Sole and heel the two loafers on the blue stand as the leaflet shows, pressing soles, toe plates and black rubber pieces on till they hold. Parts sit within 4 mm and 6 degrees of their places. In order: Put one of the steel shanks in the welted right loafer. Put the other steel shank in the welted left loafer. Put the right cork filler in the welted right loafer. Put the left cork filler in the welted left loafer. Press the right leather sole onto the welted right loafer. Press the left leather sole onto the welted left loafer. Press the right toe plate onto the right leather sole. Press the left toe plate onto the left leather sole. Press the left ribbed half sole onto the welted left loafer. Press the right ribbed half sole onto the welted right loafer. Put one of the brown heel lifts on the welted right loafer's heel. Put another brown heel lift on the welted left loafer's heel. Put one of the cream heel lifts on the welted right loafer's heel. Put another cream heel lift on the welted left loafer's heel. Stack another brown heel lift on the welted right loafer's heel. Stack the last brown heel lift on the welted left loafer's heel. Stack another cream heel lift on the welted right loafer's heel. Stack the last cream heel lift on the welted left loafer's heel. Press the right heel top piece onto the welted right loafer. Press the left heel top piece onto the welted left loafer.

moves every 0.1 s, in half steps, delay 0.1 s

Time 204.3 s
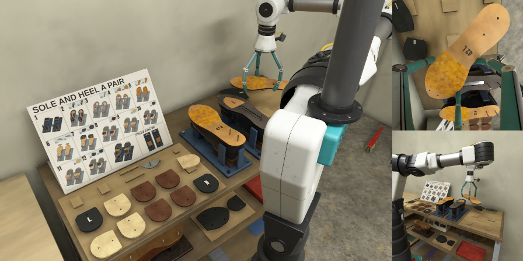C539 R564661520500600499496499400117t500430699i551529700m444535700e644579482

R489504486500572500500e495502504
R490508487500572500500e495502504
R493512491500572500500
R495512494500558500500
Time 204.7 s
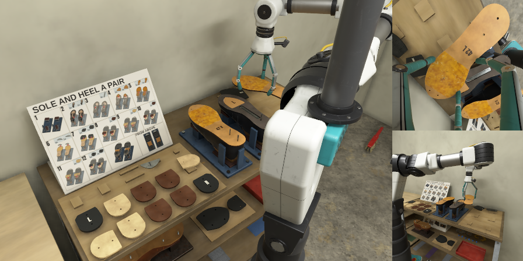C539 R562663518500600499453499412117t500430699i551529700m444535700e644580483

R498508494500536500500
hold
hold
R500496497
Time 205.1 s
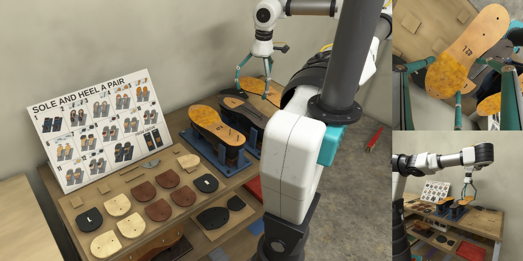C539 R562665517499600499432499427117t500430699i551529700m444535700e643580483

hold
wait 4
R487496487
R472498477
R457498465
